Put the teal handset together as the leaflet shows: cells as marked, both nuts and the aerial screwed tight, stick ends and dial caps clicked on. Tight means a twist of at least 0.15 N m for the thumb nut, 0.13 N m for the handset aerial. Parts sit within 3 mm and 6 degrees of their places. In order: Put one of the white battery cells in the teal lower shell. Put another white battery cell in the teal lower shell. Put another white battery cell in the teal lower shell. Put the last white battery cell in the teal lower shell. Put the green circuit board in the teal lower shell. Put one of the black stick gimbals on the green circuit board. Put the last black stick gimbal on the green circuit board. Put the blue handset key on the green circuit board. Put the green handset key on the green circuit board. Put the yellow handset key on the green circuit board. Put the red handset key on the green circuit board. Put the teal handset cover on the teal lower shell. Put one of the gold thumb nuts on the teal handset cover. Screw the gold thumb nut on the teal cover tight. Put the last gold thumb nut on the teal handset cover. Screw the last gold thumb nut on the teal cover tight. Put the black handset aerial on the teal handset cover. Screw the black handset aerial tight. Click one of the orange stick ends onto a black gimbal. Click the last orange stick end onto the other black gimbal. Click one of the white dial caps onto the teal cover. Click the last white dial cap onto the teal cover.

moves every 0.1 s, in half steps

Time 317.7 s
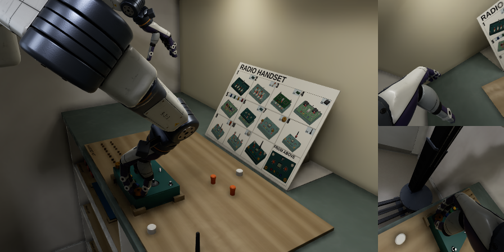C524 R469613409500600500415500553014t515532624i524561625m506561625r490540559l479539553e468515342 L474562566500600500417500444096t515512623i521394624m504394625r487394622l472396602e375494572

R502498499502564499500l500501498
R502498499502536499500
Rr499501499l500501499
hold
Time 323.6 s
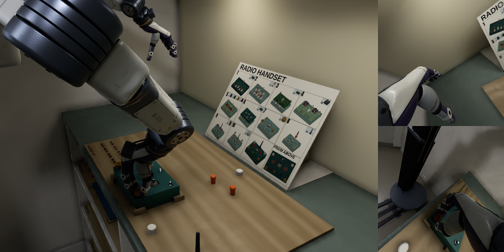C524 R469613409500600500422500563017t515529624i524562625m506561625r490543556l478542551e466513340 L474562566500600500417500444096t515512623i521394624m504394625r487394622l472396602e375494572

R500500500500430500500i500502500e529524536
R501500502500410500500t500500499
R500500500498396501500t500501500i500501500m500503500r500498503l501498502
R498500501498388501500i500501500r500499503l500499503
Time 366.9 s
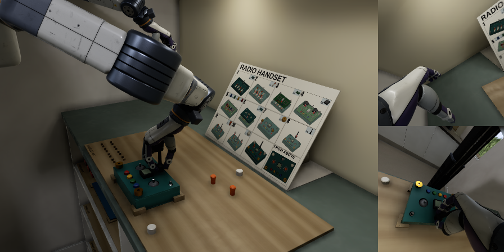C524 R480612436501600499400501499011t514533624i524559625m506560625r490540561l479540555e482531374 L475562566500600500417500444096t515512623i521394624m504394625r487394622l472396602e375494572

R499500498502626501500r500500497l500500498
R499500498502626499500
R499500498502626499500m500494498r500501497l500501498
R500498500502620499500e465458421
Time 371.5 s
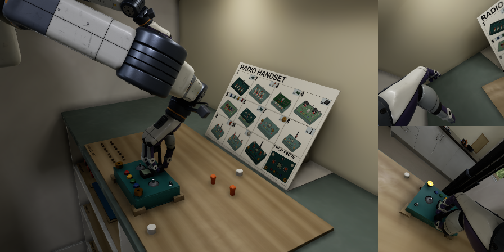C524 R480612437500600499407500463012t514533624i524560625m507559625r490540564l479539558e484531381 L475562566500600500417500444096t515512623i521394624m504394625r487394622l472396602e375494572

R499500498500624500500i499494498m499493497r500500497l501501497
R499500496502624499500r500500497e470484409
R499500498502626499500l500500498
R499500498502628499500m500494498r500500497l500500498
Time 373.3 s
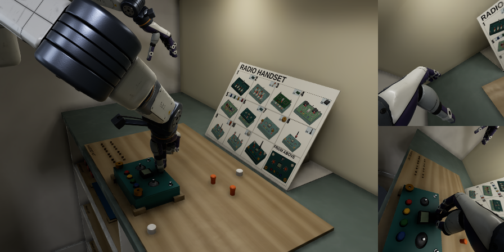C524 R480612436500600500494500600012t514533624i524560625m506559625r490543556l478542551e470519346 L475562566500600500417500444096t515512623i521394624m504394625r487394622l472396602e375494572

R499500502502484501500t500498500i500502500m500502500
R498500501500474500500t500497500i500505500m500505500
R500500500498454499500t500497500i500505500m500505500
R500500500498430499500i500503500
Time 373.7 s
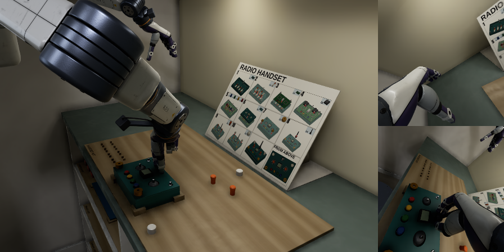C524 R480612436500600500482500598019t514529625i524563625m506562625r490543556l478542551e471520347 L474562566500600500417500444096t515512623i521394624m504394625r487394622l472396602e375494572

R501500502500408500500m500502500r500498502l500499502
R501500502502396501500t501500500r500499504l500499503e533528559
R501500502501388502500r500498507l501498506
R500500500500386500500l501500504
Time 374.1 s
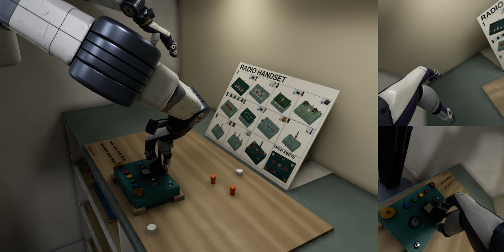C524 R480612436500600500430500571022t514528625i524565625m506565625r490542559l478540553e476525357 L474562566500600500417500444096t515512623i521394624m504394625r487394622l472396602e375494572

R500500500500386500500r500500504l500500502
R502500499499386498500r500500502l500500502
R500500500498386499500r500500502e531514587
R499502498498388499500
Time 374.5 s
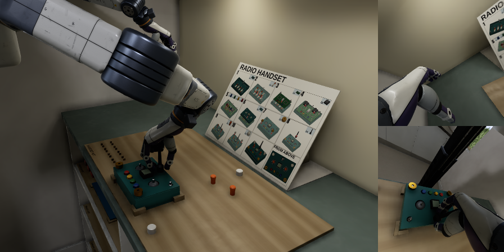C524 R480612437500600501400499505021t515528625i524564625m506565625r490541564l478540557e482530372 L475562566500600500417500444096t515512623i521394624m504394625r487394622l472396602e375494572

R499502498498386499500r500500501l501500501
R502502499499386498500i500502501r500499501e520500569
R501502498499386498500l501500501
R501502498499388498500m501503501
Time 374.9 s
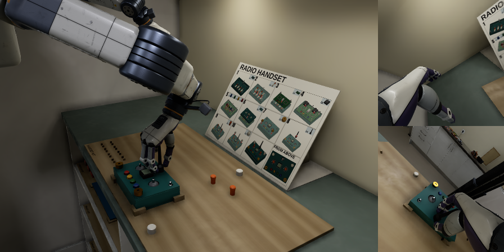C524 R480612437499600501429500430021t515528625i524566626m506563624r490540566l479540559e485530385 L474562566500600500417500444096t515512623i521394624m504394625r487394622l472396602e375494572

R499502498498406499500i500499500
R500502500499430498500m501505502
R499502498499462498500
hold
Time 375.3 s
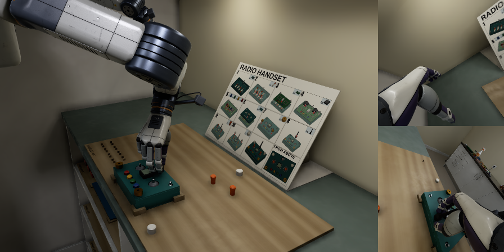C524 R480612437499600500470500404021t515528625i524565626m507564625r490540566l479540559e486529390 L474562566500600500417500444096t515512623i521394624m504394625r487394622l472396602e375494572

Rm500504501
hold
hold
R500502500500504500500t500506500i500493500m500497501
R500502500499510498500m500496501
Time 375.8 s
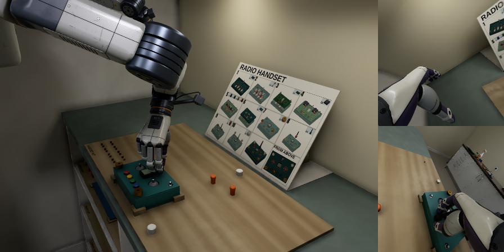C524 R480612436499600500471500404019t515529625i524563626m507564625r490540566l479540559e486529390 L474562566500600500417500444096t515512623i521394624m504394625r487394622l472396602e375494572

R500502500499522498500t500506499i500493499m500495500
R500500500500536500500t500501500i500498499m500494500
R500500500500564500500t501504499i499496499m499498499e496500480
R500500500502590499500t502509497i499494498m499497498r500500499l500500499
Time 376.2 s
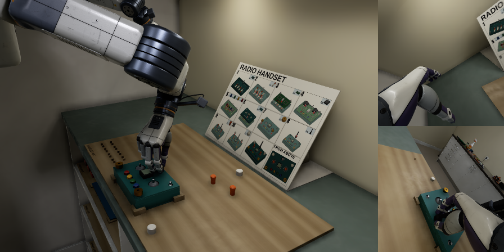C524 R480612436500600500450500414013t514531625i524560626m507559626r490540566l479540559e486530388 L474562566500600500417500444096t515512623i521394624m504394625r487394622l472396602e375494572

R500500500502608499500t502511497r500500497l500500497
R500500500502620499500i499494498
R500500500501624502500i498494498m500497499r500500497e481496426
R500500500501628502500t502511497i498493498r500500497l501501498
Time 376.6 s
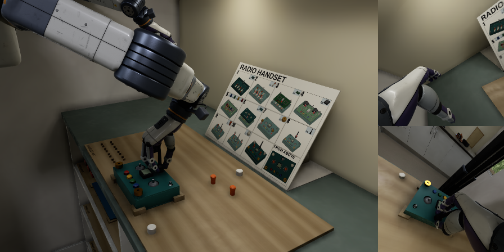C524 R480612436500600500404500471011t514533624i524559626m506559625r490540563l479540556e483531378 L475562566500600500417500444096t515512623i521394624m504394625r487394622l472396602e375494572

R500500500500626500500t503512497m500496499l501501498
R500500500502624499500i498492497m500496498r500500497l500501498
R500500500502624499500r500501497l500500498e464470408
R500500500502624499500l500500498
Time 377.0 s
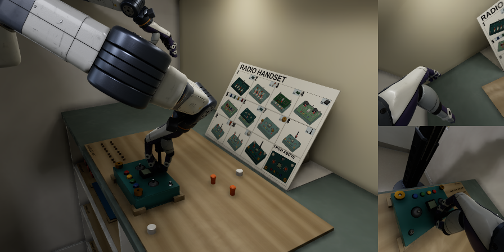C524 R480612436500600499414500551011t514533624i524559626m506559625r490540559l479541554e477527361 L475562566500600500417500444096t515512623i521394624m504394625r487394622l472396602e375494572

R500498500502618499500r500501498l500501498
R499500498501612498500
R500500500501596498500
R500500500502578499500r500501499l500500499
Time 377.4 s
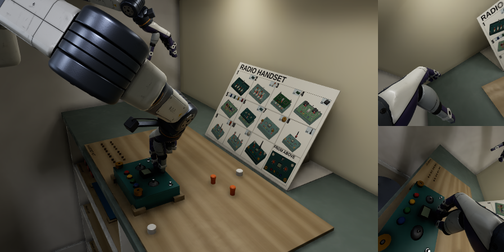C524 R480612436500600499470501595011t514533624i524559626m506559625r490541557l478542552e471521348 L474562566500600500417500444096t515512623i521394624m504394625r487394622l472396602e375494572

R500498500502552499500
R499498502502526499500t502508497i499493498m500498499r500501499
Rr500501499
hold
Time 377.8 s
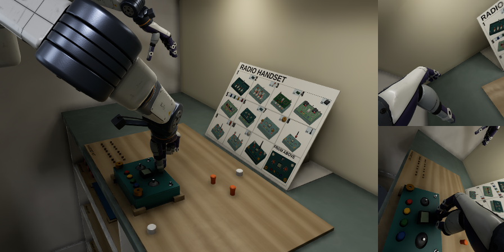C524 R480612436500600500494500600011t514533624i524559626m506559625r490542556l478542551e470519346 L475562566500600500417500444096t515512623i521394624m504394625r487394622l472396602e375494572

R500498500500500500500i498494498
Rt502507499i499496499m500499500
R500500500500496500500t500502500i500499500
R500500500500490500500t500499500i500501500m500501500
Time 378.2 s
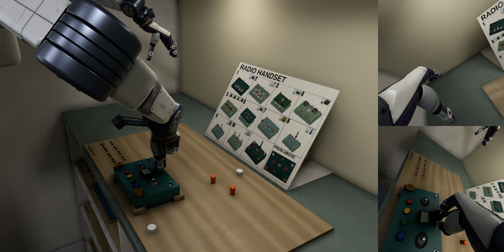C524 R480612436500600500492500600013t514532625i525559626m506559625r490543556l478542551e470519346 L474562566500600500417500444096t515512623i521394624m504394625r487394622l472396602e375494572

R498500501500484500500t500497500i500503500m500503500
R500500500500474500500t500496500i500504500m500505500
R500502500498452501500
R502500499500428500500t500499500i500504500r500499502l500499501
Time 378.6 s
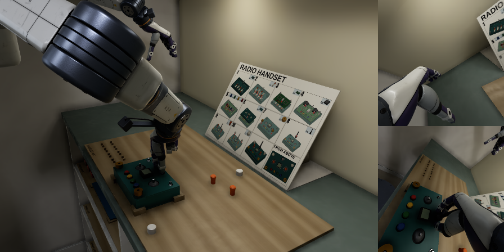C524 R480613436500600499470501595021t514528625i525563626m506564625r490543556l478541551e471520347 L474562566500600500417500444096t515512623i521394624m504394625r487394622l472396602e375494572

R501500502500406500500t501500500r500497503l501497503e528524546
R501498502500392500500i499501499r500498506l501498505
R499500502500386500500m500501500r500499504
R500500500501386502500r500500503l500500502
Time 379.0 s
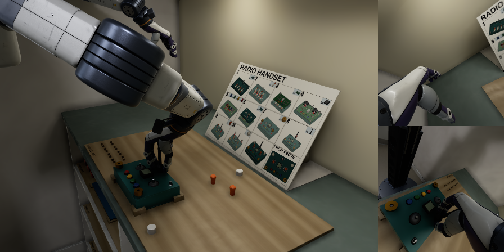C524 R480612437500600501416500555022t515528625i524565625m506565625r490540562l479539556e476526358 L475562566500600500417500444096t515512623i521394624m504394625r487394622l472396602e375494572

R500502500498386501500r500500502l500500502
R500500500498386499500r500500502e535516588
R500500500498388499500r500500502
R499500498498386499500r500500502l501500502
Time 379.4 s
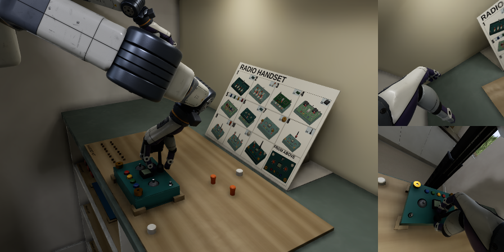C524 R480612437500600501401500484022t515528625i524564625m506565625r490540564l478539557e482529373 L475562566500600500417500444096t515512623i521394624m504394625r487394622l472396602e375494572

R499502498498386499500i500501501r500500502
R499502498498386499500e517500568
R499502498498386499500l500500501
R501502498499392498500
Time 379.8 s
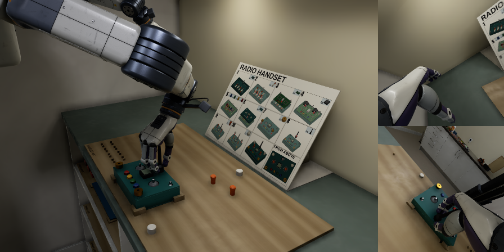C524 R480612436500600500431500427021t515528625i524565626m506562624r490540566l479539559e485530386 L474562566500600500417500444096t515512623i521394624m504394625r487394622l472396602e375494572

R500502500499410498500m500504502
R499502498499432498500
R500502500500462500500m501504502
Rm501504502
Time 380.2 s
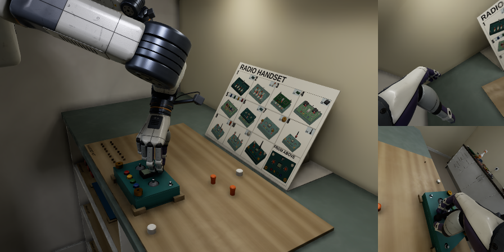C524 R480612436500600500472500404021t515528625i524565626m506563625r490540566l479539559e486529390 L474562566500600500417500444096t515512623i521394624m504394625r487394622l472396602e375494572

R500502500500498500500m501505502
Rm500504501
Rt500502500i500498500m500501501
R499502498499502498500t500506500i500494500m500495500
R499502498499506498500i500494500
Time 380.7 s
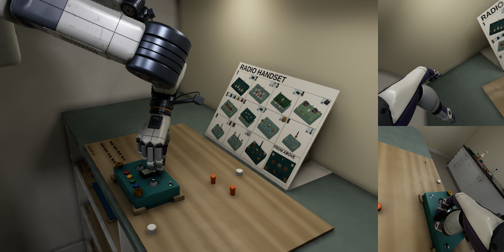C524 R480612436500600500473500404018t515530625i524563626m507563626r490540566l479539559e486529390 L475562566500600500417500444096t515512623i521394624m504394625r487394622l472396602e375494572

R499502498499518498500t500506500i500493500m499494500
R500502500500530500500t500500499i500498499e500498494
R500502500500554500500t501506498i499497498m499497498
R500502500502578499500t502511497i499495498m500496498r500500498l500501498
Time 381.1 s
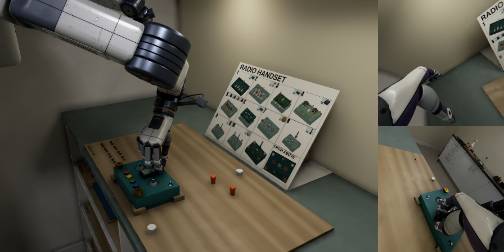C524 R480612436501600499450500413013t514531625i524559625m506559626r490540566l479539559e486529389 L474562566500600500417500444096t515512623i521394624m504394625r487394622l472396602e375494572

R500502500502604499500t502515496i499494498m500495497r500500497l501500497
R500502500502618499500l501500497
R500502500500624500500t502513496r500500497l501500498e483498432
R500500500502628499500r500500497l500500498
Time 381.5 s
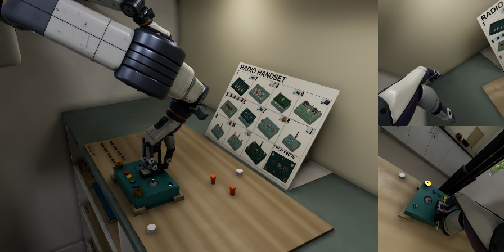C524 R480612436501600499404500472012t514532624i524558625m507560625r490540562l479539556e484531380 L475562566500600500417500444096t515512623i521394624m504394625r487394622l472396602e375494572

R500500500502628499500l500500498
R500500500502626499500r500500497l500500498
R500500500502626499500e465474406
R500500500502626499500r500501497l500501498
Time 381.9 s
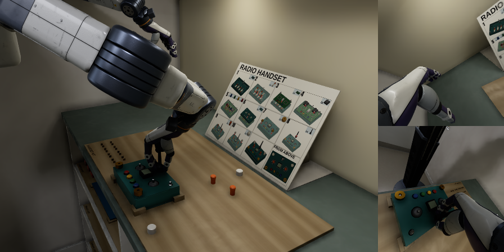C524 R480613436501600499414501551012t514533624i524559625m506560625r491540559l479539554e478528363 L474562566500600500417500444096t515512623i521394624m504394625r487394622l472396602e375494572

R500500500504622499500
R501500498504614499500
R501500498502604499500t504512496r499501499l500501499
R502500499502588499500
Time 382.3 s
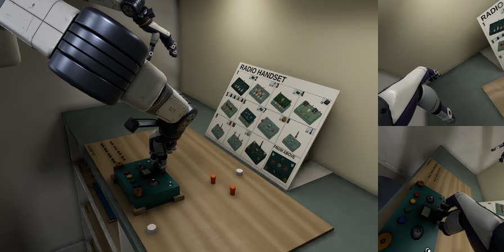C524 R480613436500600499470501595011t514533624i524559625m506560625r490541557l479541552e472522349 L474562566500600500417500444096t515512623i521394624m504394625r487394622l472396602e375494572

R498500501502566499500
R499498502502538499500t503511497i498493498m499493497r500501499l500501499
hold
hold
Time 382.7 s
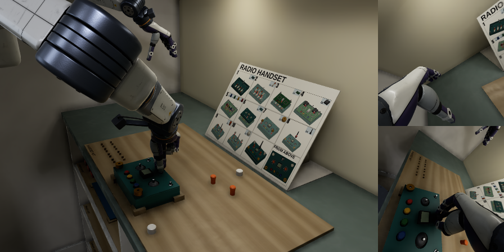C524 R480613436500600500493500600011t514533624i524559625m506559625r490542556l478542551e470520346 L475562566500600500417500444096t515512623i521394624m504394625r487394622l472396602e375494572

hold
R500500500
Ri499495498m500496498r500501500
R500500500500496500500t501505499i500498499m500498499
R501500502502492499500t500499500i500501500m500501500r500499500
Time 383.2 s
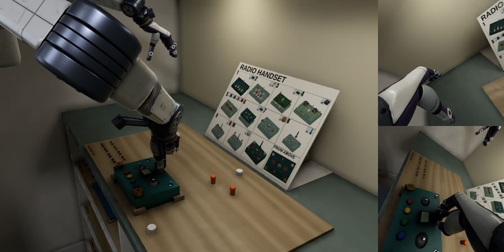C524 R480613436500600500492500600012t514532624i524559625m506559625r490543556l478542551e470520346 L474562566500600500417500444096t515512623i521394624m504394625r487394622l472396602e375494572

R501500502502486499500t500497500i500502500m500502500r500499500e505496505
R500500500500480500500t500496500i500504500m500504500
R500500500498460499500
R500502500498438499500
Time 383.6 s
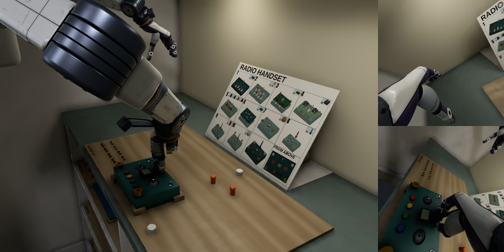C524 R480613436501600500473501596020t514528624i524563625m506563625r490542556l478542551e471520347 L474562566500600500417500444096t515512623i521394624m504394625r487394622l472396602e375494572

R501500502500414500500t501500500i500503500m500502500r500500503l500498504
R501500502501398502500r500499503l500499503
R501500502501390502500t501501500m501501500r500499507l501498506e536530569
R500500500500386500500l500500503
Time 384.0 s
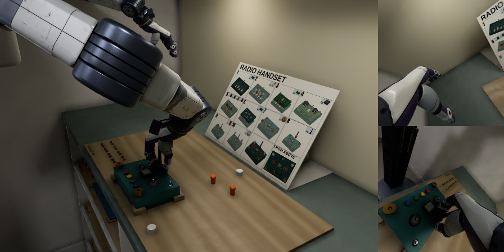C524 R480613436500600501420500560022t515528624i524565625m506565625r490541561l478540556e476525357 L475562566500600500417500444096t515512623i521394624m504394625r487394622l472396602e375494572

R500500500498388499500l500500503
R500500500498384499500r500500502l500500502
R500500500498386499500r500500502
R499502498498386499500e528508584
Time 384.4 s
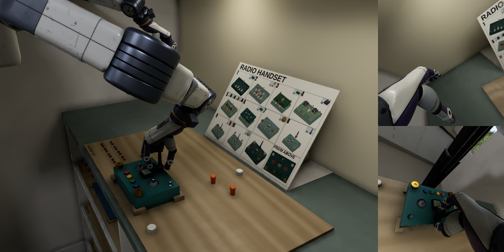C524 R480612437500600501400500490021t515529624i524564625m507565625r490541565l478540558e481530372 L475562566500600500417500444096t515512623i521394624m504394625r487394622l472396602e375494572

R499502498498386499500l501500501
R501502498498386499500r500500501
R499502498498388499500m500502501l500499501
R499502498498386499500e513494554
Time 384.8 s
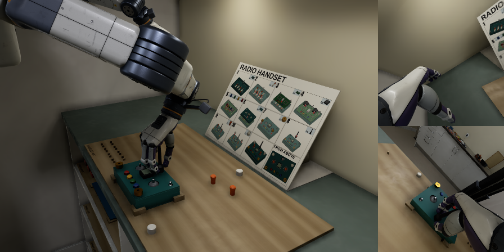C524 R480612437500600501427501432020t515529624i524565625m506562624r490541566l479540559e485530385 L474562566500600500417500444096t515512623i521394624m504394625r487394622l472396602e375494572

R499502498498400499500m500505502
R499502498498422499500m500506502
R499502498499452498500m500506502
R500502500
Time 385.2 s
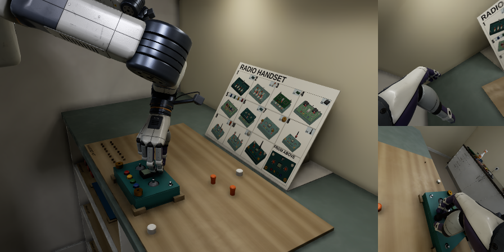C524 R480612436500600500474500404021t515529624i524565625m506564625r490540566l478539560e487529391 L474562566500600500417500444096t515512623i521394624m504394625r487394622l472396602e375494572

R499502498500494500500m500505502
hold
Rm500505501
R498502499500504500500t500505500i500495500m500497501l501500500
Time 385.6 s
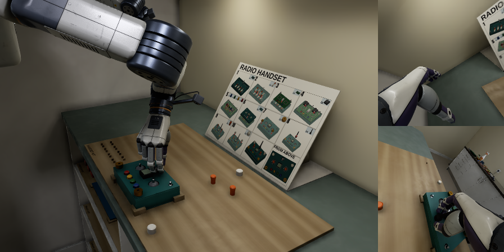C524 R480612436500600500475500403021t515529624i524565625m506564625r490541566l478539560e487529391 L475562566500600500417500444096t515512623i521394624m504394625r487394622l472396602e375494572

R498504499500506500500m500496500
R498504499502514499500t500505500i500495500m500495500
R498502501502524499500t500499500i500495500m500495500
R500502500500544500500t500501500i500499500m501500500
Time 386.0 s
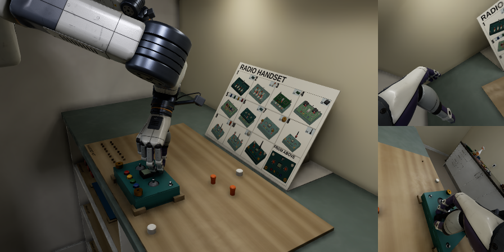C524 R480612436500600500465500406014t515530625i524560626m506559626r490541566l479539560e487529390 L474562566500600500417500444096t515512623i521394624m504394625r487394622l472396602e375494572

R500502500500570500500t501506498i499498499m500499499
R501502502502596499500t502512496i499497498m499498498r500500497l500500498e492504465
R500502500502612499500t503514496i499495498m499496498
R500502500502622499500r500500497l501500497
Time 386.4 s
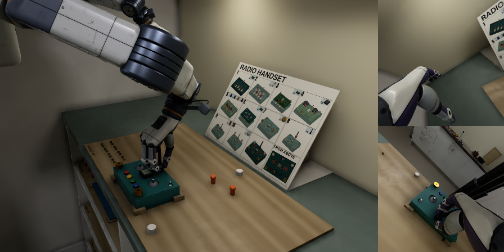C524 R480613436500600500417500444012t515533624i524560625m506559625r490540563l479539558e485530384 L475562566500600500417500444096t515512623i521394624m504394625r487394622l472396602e375494572

R499500498502626499500r500500497l501501497
R499500498502628499500t502511497m500496498e476492413
R499500498502628501500r500500497l500500498
R500500500502628501500r500500497l500500498
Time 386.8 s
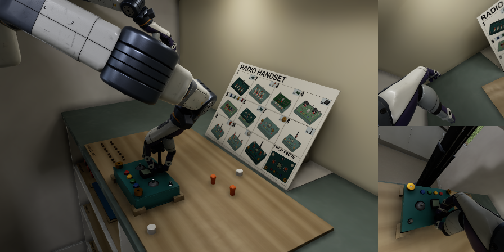C524 R480613436500600500403501523012t515533624i524560625m506559624r491540560l479540555e481529369 L475562566500600500417500444096t515512623i521394624m504394625r487394622l472396602e375494572

R500500500502628501500e461472405
R500500500502624499500t502512497r500501497l500501498
R499500498502616499500
R499500498502610499500
